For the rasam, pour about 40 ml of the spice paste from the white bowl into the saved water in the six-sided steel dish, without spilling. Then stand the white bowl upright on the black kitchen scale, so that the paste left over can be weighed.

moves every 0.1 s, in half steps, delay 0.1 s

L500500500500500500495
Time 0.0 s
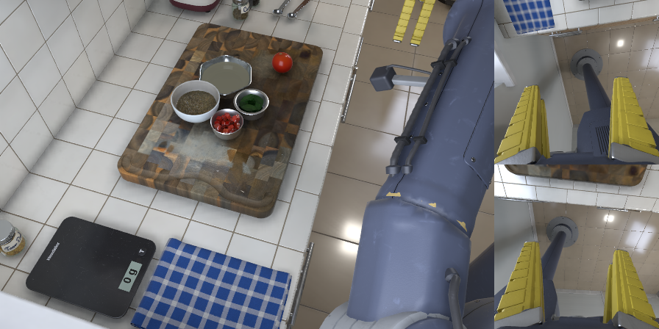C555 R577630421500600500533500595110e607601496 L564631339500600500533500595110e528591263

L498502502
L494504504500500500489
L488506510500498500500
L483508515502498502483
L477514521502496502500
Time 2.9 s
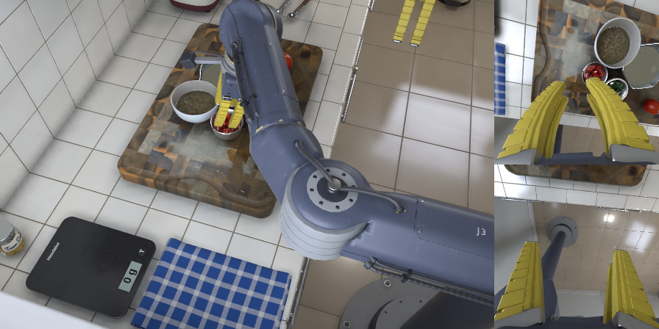C555 R577630421500600500533500595110e607601496 L487677405478597510498490599034e526622319

L450528542504492506500
L457526538504494504500
L463524535504496504500
L469520529504496506500
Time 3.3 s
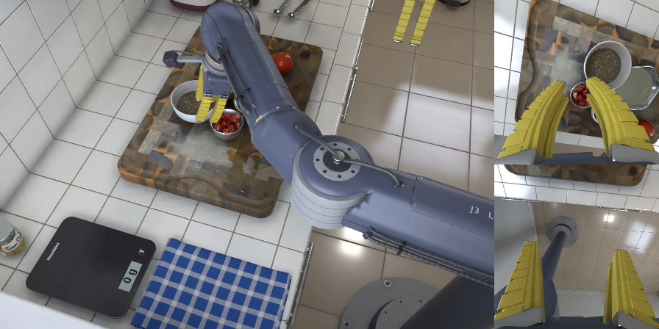C555 R577630421500600500533500595110e607601496 L477683414474596510493488599034e531626332

L473514525
L479510517502498504500
L486506511
L492504506500498502500
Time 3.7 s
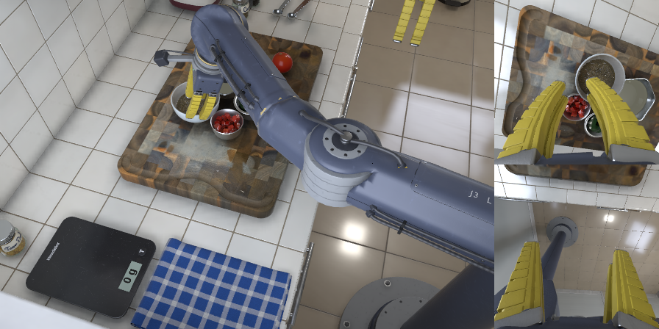C555 R577630421500600500533500595110e607601496 L472686418472595511492486599034e535628339

hold
hold
hold
hold
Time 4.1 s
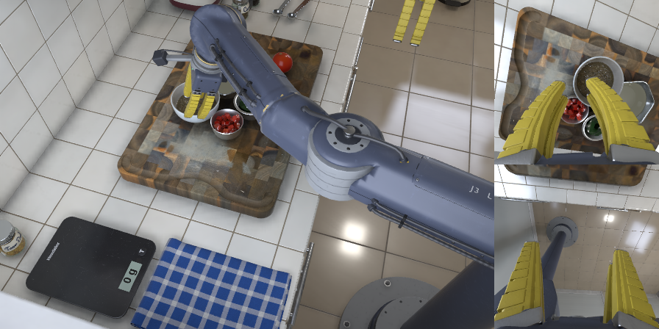C555 R577630421500600500533500595110e607601496 L471686419471595511491486599034e535628340

L500502500
L498508500502500500496
L498516500
L498522502502500498500
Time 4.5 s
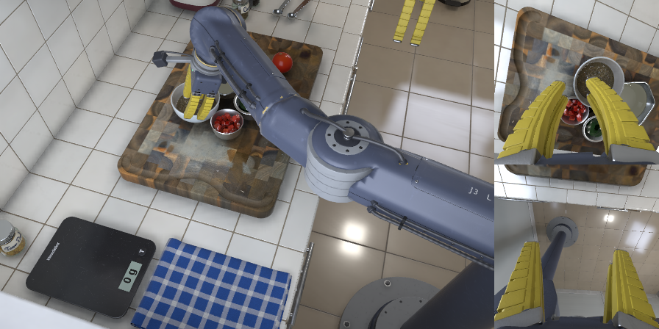C555 R577630421500600500533500595110e607601496 L471688419471595511491486599034e535629340

L500526504
L500528504502500500500
L498530502502500500496
L498530500502500498500
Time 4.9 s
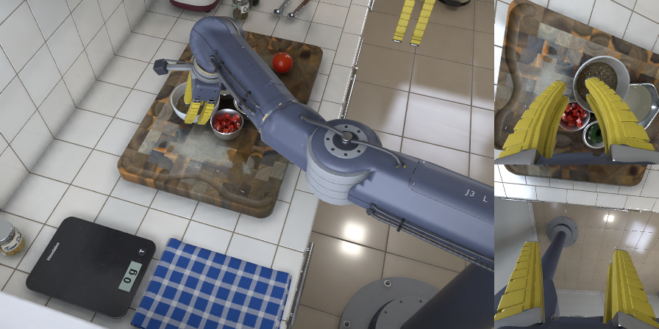C555 R577630421500600500533500595110e607601496 L471694419472595513491484598029e536633341

L498526502
L500524502502500500500
L500518504
L500510502502500500500
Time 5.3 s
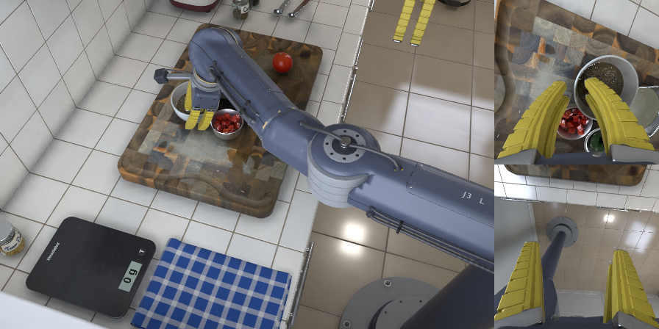C555 R577630421500600500533500595110e607601496 L470699420473595514491483598029e537636342

L500504502
hold
hold
hold
L500500500500500500471
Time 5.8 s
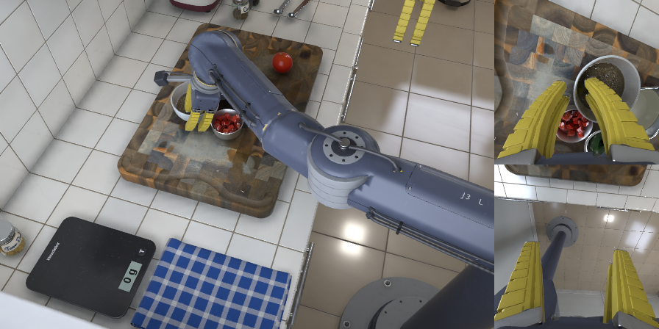C555 R577630421500600500533500595110e607601496 L470700420473595514491483598029e537637342

hold
hold
hold
hold
hold
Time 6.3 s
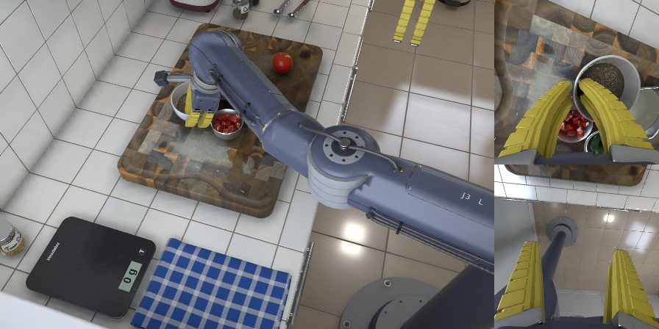C555 R577630421500600500533500595110e607601496 L470700420473595514491483598005e537637342

hold
hold
hold
hold
L500498498
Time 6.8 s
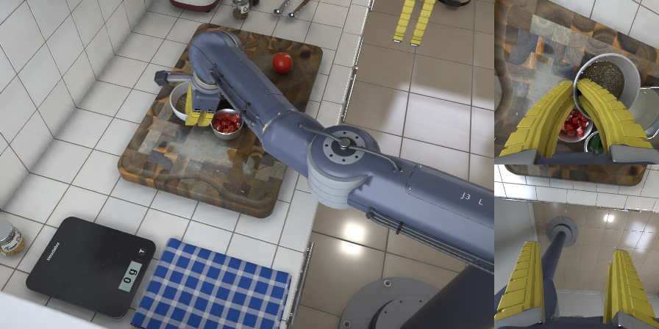C555 R577630421500600500533500595110e607601496 L470700420473595514491483598003e537637342

L500494498
L498488498
L498484498
L500484498
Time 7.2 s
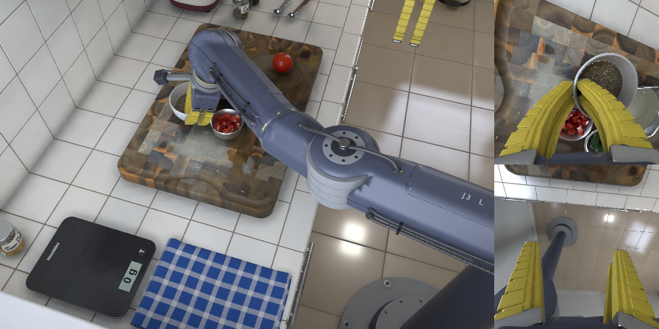C555 R577630421500600500533500595110e607601496 L470698420473595514491483598003e536636341

L500484498
L500488498
L500490498
hold
